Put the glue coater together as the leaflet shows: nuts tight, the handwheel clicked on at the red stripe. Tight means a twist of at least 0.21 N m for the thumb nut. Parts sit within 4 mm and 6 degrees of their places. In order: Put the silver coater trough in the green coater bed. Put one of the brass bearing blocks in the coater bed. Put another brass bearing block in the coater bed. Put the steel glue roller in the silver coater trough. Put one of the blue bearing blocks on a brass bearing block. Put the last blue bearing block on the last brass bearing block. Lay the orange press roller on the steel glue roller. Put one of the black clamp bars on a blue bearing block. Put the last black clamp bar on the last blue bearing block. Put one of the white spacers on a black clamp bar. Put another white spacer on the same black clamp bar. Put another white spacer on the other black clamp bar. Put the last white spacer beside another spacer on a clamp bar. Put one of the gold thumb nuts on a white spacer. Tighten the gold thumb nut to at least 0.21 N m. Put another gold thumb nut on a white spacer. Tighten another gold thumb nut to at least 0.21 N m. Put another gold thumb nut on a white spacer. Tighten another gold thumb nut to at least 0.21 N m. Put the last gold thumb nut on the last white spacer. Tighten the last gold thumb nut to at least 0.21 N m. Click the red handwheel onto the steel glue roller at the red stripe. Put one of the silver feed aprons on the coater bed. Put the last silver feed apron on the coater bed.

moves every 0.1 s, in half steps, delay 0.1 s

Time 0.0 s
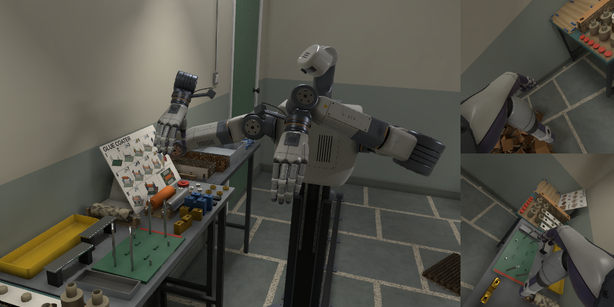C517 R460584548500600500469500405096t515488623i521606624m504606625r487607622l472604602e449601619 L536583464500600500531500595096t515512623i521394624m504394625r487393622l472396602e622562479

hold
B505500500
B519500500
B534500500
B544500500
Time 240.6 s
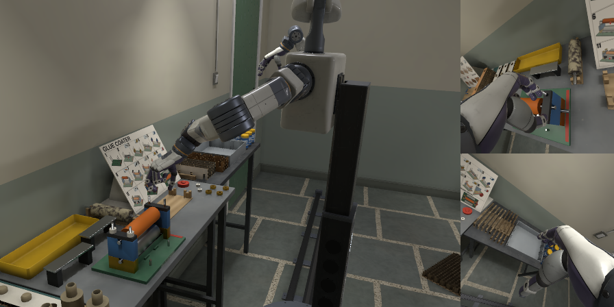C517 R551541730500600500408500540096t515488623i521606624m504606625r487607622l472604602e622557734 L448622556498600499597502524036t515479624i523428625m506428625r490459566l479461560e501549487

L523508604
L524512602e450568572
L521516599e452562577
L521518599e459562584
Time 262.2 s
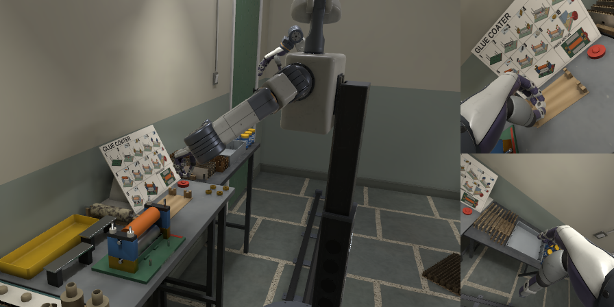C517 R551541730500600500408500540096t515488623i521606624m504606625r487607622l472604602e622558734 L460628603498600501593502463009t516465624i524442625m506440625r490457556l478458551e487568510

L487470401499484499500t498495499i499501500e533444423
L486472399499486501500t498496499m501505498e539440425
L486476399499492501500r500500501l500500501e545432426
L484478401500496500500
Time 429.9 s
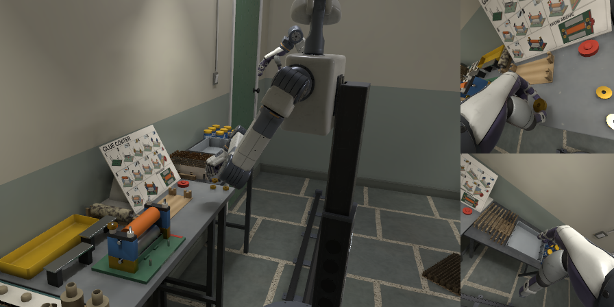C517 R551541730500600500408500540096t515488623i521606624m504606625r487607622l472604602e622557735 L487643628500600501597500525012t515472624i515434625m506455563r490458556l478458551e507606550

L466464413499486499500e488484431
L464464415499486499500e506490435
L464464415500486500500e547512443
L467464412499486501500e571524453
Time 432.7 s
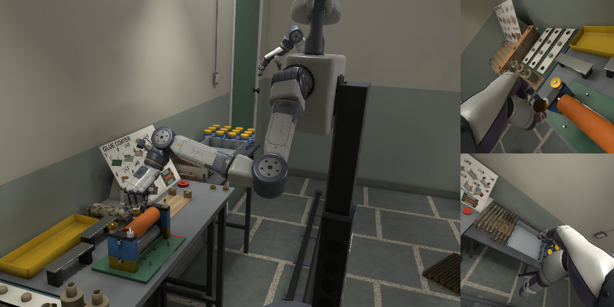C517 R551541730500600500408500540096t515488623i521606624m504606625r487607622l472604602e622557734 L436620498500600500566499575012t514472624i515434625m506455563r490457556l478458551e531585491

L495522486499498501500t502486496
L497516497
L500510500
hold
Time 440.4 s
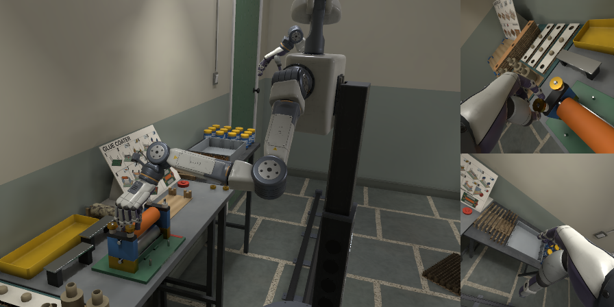C517 R551541730500600500408500540096t515488623i521606624m504606625r487607622l472604602e622557734 L434630495500600500565500576004t501466624i528439625m506455569r490458562l478459556e531588493

Lt496500500i504499500
Lt497502500i504498500
Lt501504500i499495500
Lt508508500i492493500
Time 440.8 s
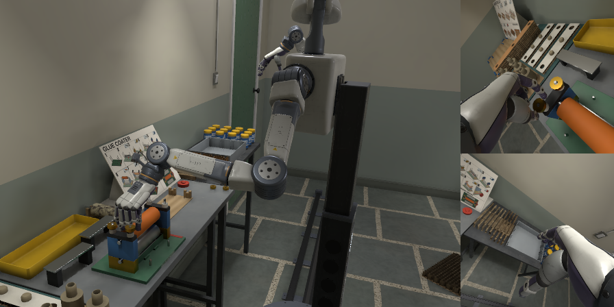C517 R551541730500600500408500540096t515488623i521606624m504606625r487607622l472604602e622557734 L434630495500600500565500576007t497468624i531437625m506455569r490458562l478459556e531588493

Lt514508500i487492500
Lt515506500i487495500
Lt510499499i492501499
Lt505491498i497509498
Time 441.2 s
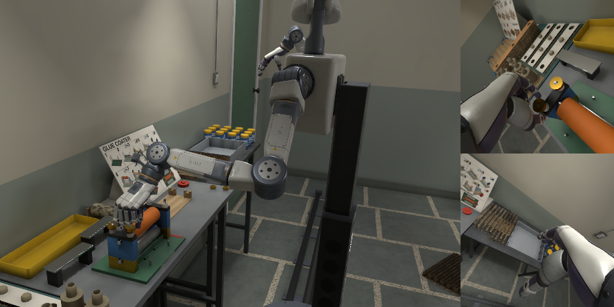C517 R551541730500600500408500540096t515488623i521606624m504606625r487607622l472604602e622557734 L434630495500600500565500576017t514475624i516430625m506455569r490458562l478459556e531588493

Lt502485497i501515497
Lt498486497i502515497
hold
Lt498486497i503514496
Lt497485497i503515496
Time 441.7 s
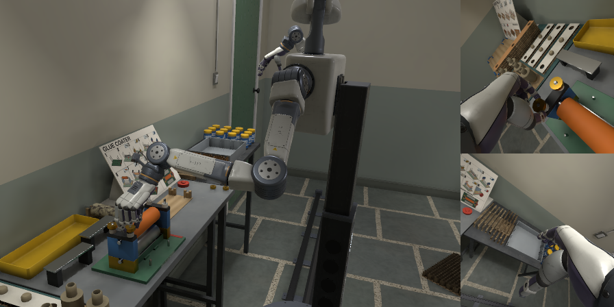C517 R551541730500600500408500540096t515488623i521606624m504606625r487607622l472604602e622557734 L434630495500600500565500576012t513471624i516433625m506455569r490458562l478459556e531588493

Lt497484497i504515496
Lt497483497i504516496
Lt498482497i503516496
Lt500482497i502516496
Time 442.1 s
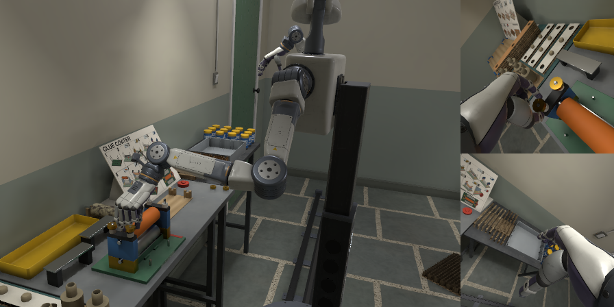C517 R551541730500600500408500540096t515488623i521606624m504606625r487607622l472604602e622557734 L434629495500600500565500576009t506470625i523435626m506455569r490458562l478459556e531588493

Lt502482497i500516495
Lt497496499i503504499
Lt496499500i503500500
Lt496501500i504498500
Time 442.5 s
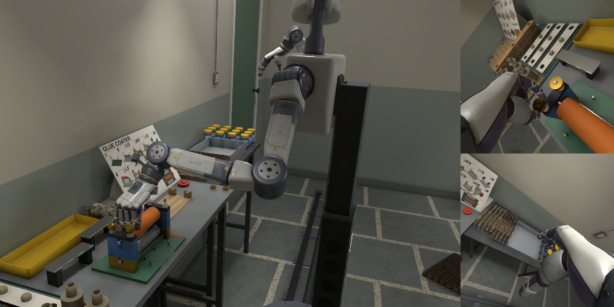C517 R551541730500600500408500540096t515488623i521606624m504606625r487607622l472604602e622557734 L434630495500600500565500576004t500466624i529439625m506455569r490458562l478459556e531588493

Lt499503500i501497500
Lt505506500i495493500
Lt512508500i488492500
Lt515507500i486493500
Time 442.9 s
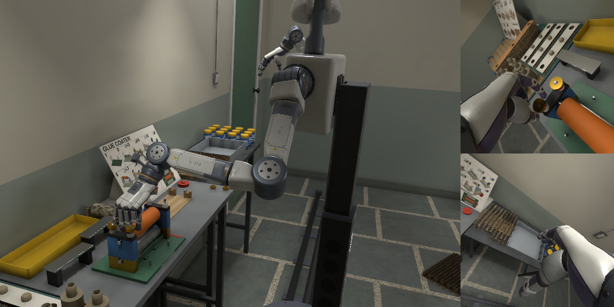C517 R551541730500600500408500540096t515488623i521606624m504606625r487607622l472604602e622557734 L434630495500600500565500576011t500470625i528434625m506455569r490458562l478459556e531588493

Lt512502499i490499499
Lt506495499i495506499
Lt503487498i499513498
Lt502485497i501515497
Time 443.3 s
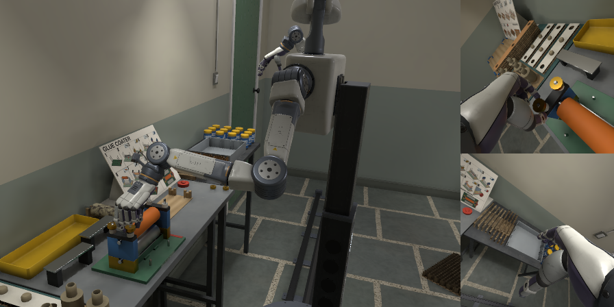C517 R551541730500600500408500540096t515488623i521606624m504606625r487607622l472604602e622557734 L434630495500600500565500576014t514473624i515432625m506455569r490458562l478459556e531588493

Lt499486497i502515497
Lt498486496i503515496
Lt498485496i504515496
Lt497484496i504515495
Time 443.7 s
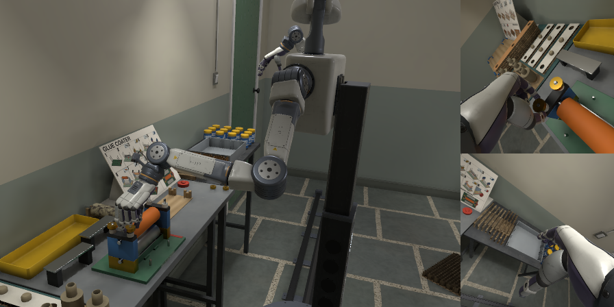C517 R551541730500600500408500540096t515488623i521606624m504606625r487607622l472604602e622557734 L434630495500600500565500576012t512472624i516433625m506455569r490458562l478459556e531588493

Lt497483497i504516496
Lt498482497i504516496
Lt499482497i503517496
Lt501482497
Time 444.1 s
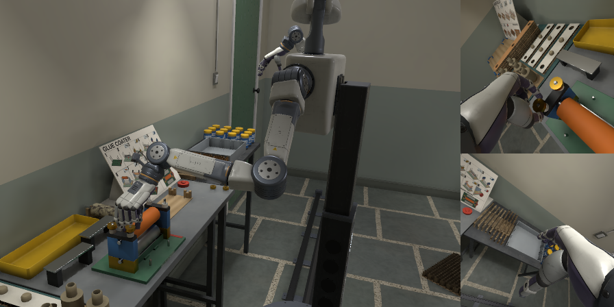C517 R551541730500600500408500540096t515488623i521606624m504606625r487607622l472604602e622557734 L434629495500600500565500576009t505470625i524436626m506455569r490458562l478459556e531588493

Lt503483497i499516495
Lt496498500i503502500
Lt495500500i504499500
Lt497502500i503497500
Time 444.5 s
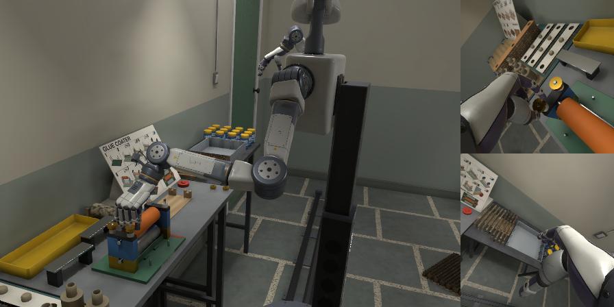C517 R551541730500600500408500540096t515488623i521606624m504606625r487607622l472604602e622557734 L434629495500600500565500576004t499467625i530440625m506455569r490458562l478459556e531588493

Lt502504499i498494499
Lt510508500i491492500
Lt515508500i486492500
Lt513505500i487496500
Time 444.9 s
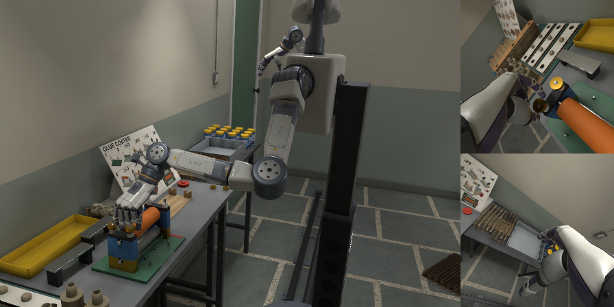C517 R551541730500600500408500540096t515488623i521606624m504606625r487607622l472604602e622557734 L434630495500600500565500576013t504472624i525432625m506455569r490458562l478459556e531588493

Lt508498499i493503499
Lt504490498i498511498
Lt502485497i501515497
Lt499486497i502516497
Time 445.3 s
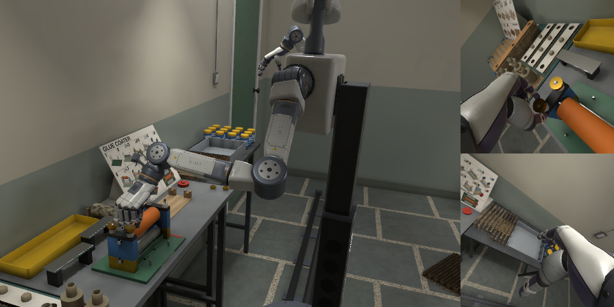C517 R551541730500600500408500540096t515488623i521606624m504606625r487607622l472604602e622557734 L434630495500600500565500576013t514472624i515432625m506455569r490458562l478459556e531588493

Lt498486497
Lt497485496i503515496
Lt497485496i504516495
Lt497484496i505516495
Lt498483497i504516496
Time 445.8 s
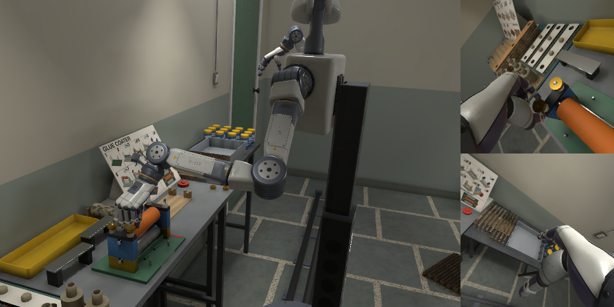C517 R551541730500600500408500540096t515488623i521606624m504606625r487607622l472604602e622557734 L434630495500600500565500576012t510471624i519434625m506455569r490458562l478459556e531588493

Lt499482497i503516496
Lt501482498i501516496
Lt503483498i499516496
Lt497497500i502503500
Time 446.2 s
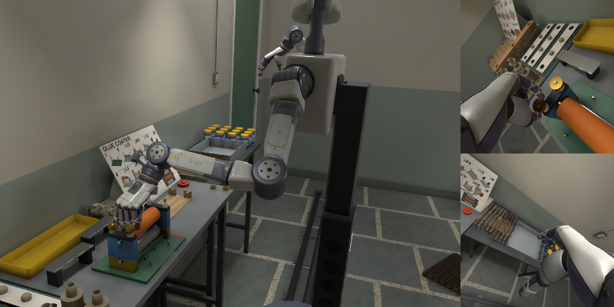C517 R551541730500600500408500540096t515488623i521606624m504606625r487607622l472604602e622557734 L434630495500600500565500576004t502466624i527439625m506455569r490458562l478459556e531588493

Lt496501500i503499500
Lt496502500i504498500
Lt500504500i500496500
Lt507507500i494493500
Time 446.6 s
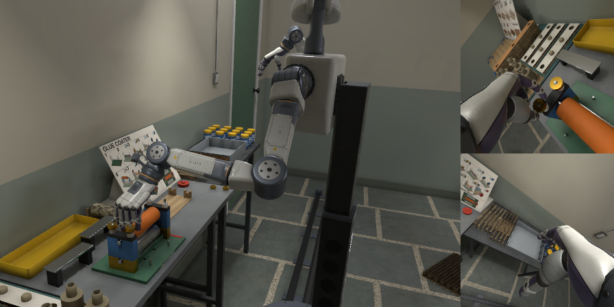C517 R551541730500600500408500540096t515488623i521606624m504606625r487607622l472604602e622557734 L434630495500600500565500576005t497467624i532438625m506455569r490458562l478459556e531588493

Lt513508500i487492500
Lt515507499i486494499
Lt510501499i490500499
Lt505493498i496508498
